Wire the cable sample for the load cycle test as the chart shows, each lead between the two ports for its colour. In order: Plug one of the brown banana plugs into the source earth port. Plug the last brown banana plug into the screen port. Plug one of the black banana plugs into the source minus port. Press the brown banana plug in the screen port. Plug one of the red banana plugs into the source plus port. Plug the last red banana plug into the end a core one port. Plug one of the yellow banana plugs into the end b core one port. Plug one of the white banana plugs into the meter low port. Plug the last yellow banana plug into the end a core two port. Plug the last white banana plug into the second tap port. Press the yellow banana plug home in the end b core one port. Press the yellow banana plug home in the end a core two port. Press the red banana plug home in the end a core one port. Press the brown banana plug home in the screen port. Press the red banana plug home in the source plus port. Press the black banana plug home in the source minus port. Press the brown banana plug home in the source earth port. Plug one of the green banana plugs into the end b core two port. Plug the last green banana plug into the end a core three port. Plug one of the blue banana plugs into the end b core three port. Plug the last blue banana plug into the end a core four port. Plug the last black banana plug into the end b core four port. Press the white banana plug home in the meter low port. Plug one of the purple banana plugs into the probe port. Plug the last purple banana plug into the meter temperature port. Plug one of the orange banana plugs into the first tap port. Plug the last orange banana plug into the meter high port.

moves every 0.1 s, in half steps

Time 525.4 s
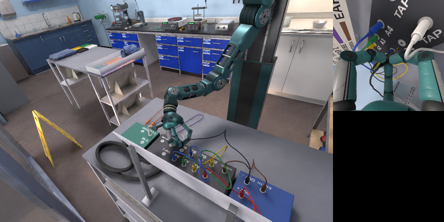C537 R496647375532574441563530572009t500486637i509505634m488507637e548611451

hold
hold
hold
R500500500
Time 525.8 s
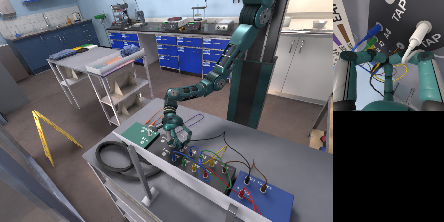C537 R496648375531575441563530572009t500486637i509505634m488507637e548611451

hold
hold
hold
hold
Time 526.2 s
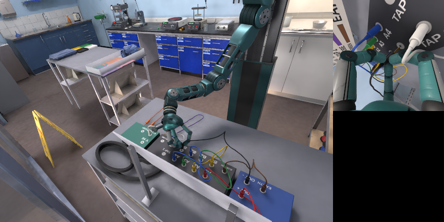C537 R496648375531575441563530572009t500486637i509505634m488507637e548611451

hold
R498502500
R498504498
R498504498
R498506500
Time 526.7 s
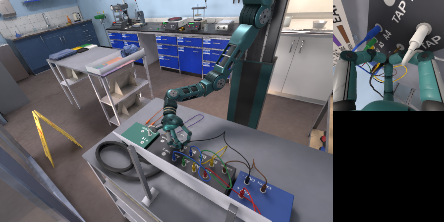C537 R496649375531575441563530572009t500486637i509505634m488507637e548611450

R498508502
R500508502
R500504500
Rt500503499
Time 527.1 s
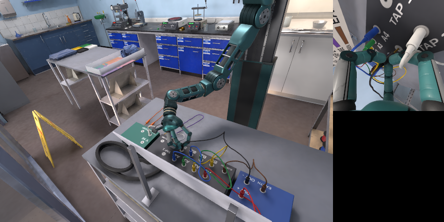C537 R496650375531575441563530572009t500486637i509505634m488507637e548611451

hold
hold
hold
R498500502
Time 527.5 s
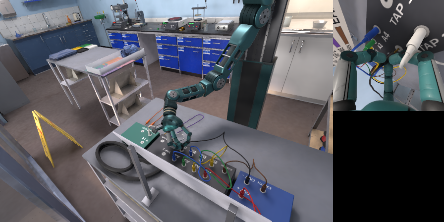C537 R495650375531575441563530572009t500486637i509505634m488507637e548611451

R498500504500498500500
R496500506502496500500
R495502508506496502500
R495502510512496505500
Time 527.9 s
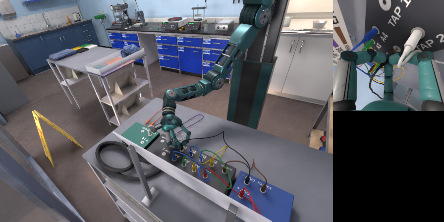C537 R495650376532577444561529574009t500486637i509505634m487507637e546610450

R495504508513496507500
R496502506515496509500
R496502506517496511500
R498500504517496511500
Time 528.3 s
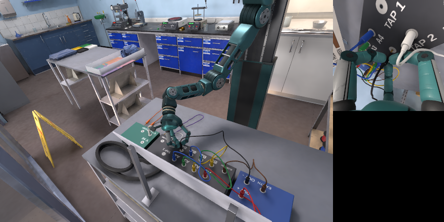C537 R494651378527585455557524579009t500486637i509505634m487507637e546609449

R500500502517496509500
R500500500515496509500
R498500498515496509500
R498500498510498507500
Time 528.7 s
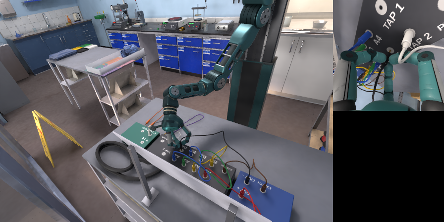C537 R493651378522591465553518583010t500486637i509505634m487508637e547608446

hold
hold
hold
Rt500503498
Rt500501498i502501501m502499498
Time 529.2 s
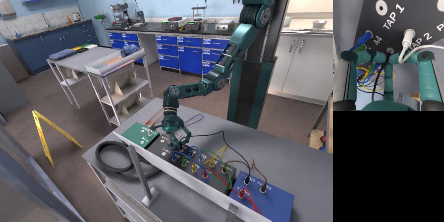C537 R493651378522591465553519583010t500486637i509505634m487507637e547608446

Rt500498499i505503502m499501499
Rt500495499i507504502m496502499
R500500500t500495500i507504502
Ri505503501
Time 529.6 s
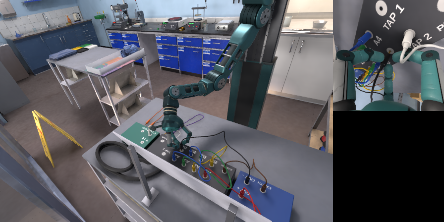C537 R493651378522591466553518583021t500481636i516509637m484509636e547608446

Ri504502500
Ri502501500
R500500500502500500500i499500500
R500500500506498504500
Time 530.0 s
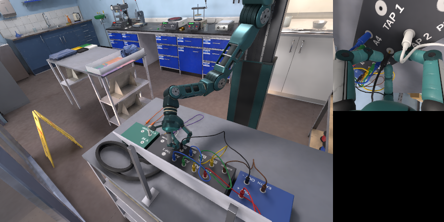C537 R493651378522592467553518583023t500480636i518510637m483510636e547608446

R502498498509496509500
R504498494513494515500
R505500492517494519500
R504500494518494521500
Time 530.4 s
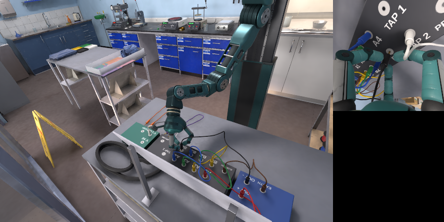C537 R494651378512597477548515587023t500480636i517510637m483510636e549609443

R504498494520492522500
R502498494521492520500
R502498494519494520500
R502498494515496517500
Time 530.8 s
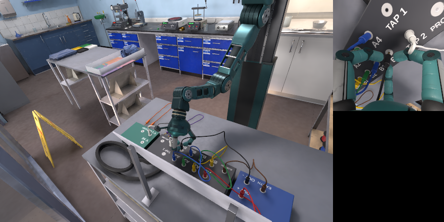C537 R494651377498600491542509590023t500480636i517510637m483510636e552609439

R502498496511496513500
hold
Ri500500499
R500500500
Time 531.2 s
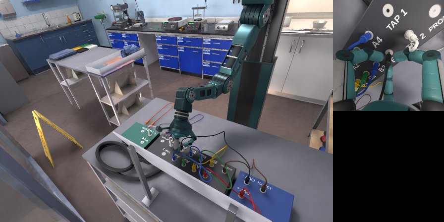C537 R494651377494600495540507591022t500480636i517510636m483510636e553609438

hold
hold
hold
Rt500505500i496498501m504498500
R502500500
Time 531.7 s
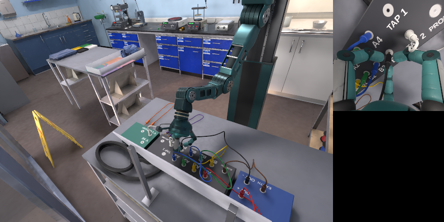C537 R494651377494600495540507591018t500483637i515509636m485509636e553609438

Rt500505500m504498500
Rt500504500i495497500m504498500
Rt500504500i495497500m504498500
Rt500502500i495497500m499500500
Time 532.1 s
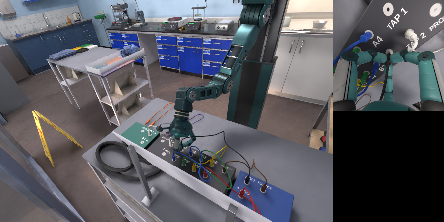C537 R494651377494600495540507591010t500487637i511506637m488507637e554609438

Rt500500499i499499499m501499499
Rt500506496i491495493m509495494
Rt500511493i486492488m515491489
Rt500511492i486492487m515491488
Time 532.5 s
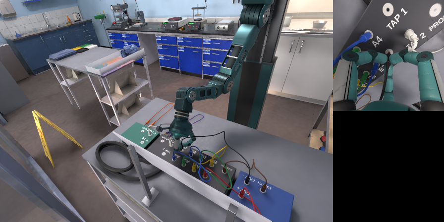C537 R494651377494600495540507591007t500488636i510505637m488507636e554609438

R500502498i486492488
R500506498t500510493
R500508498t500511492i485491487m516491487
R500512498t500512491i483490485m518490486
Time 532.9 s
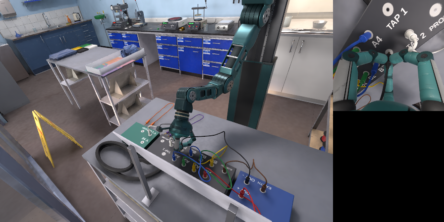C537 R494651377494600495540507591007t500489636i510506636m488507636e554609438

R500514498t500513490i481489483m519489484
R500514500t500514489i481489482m520488483
R500514500
R500514500
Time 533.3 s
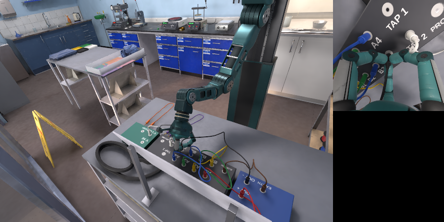C537 R494653377494600495540507591007t500489636i510506636m488507636e554609438

R502514500
R502518500
R502520500
R502522500
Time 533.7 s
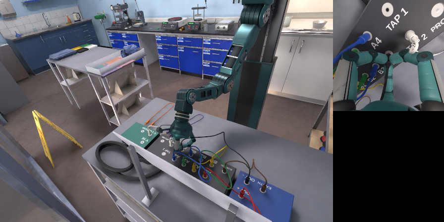C537 R494653377494600494540508591007t500489636i510506636m488507636e554610438

R502524500
R502526500
R504528500
R504526500
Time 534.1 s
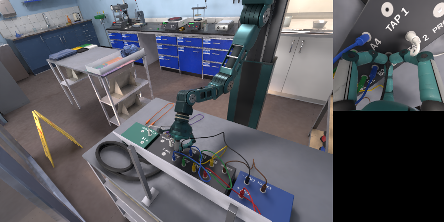C537 R494654377493600494540508591007t500489636i510506636m488507636e554610438

R504522500
hold
hold
R502516500
R502512500
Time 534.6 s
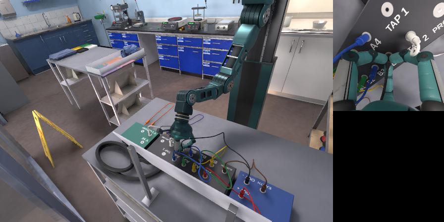C537 R494654377494600494540508591007t500489636i510506636m488507636e554610438

R500504500
R500496500
hold
Rt500513491i482490484m519489485
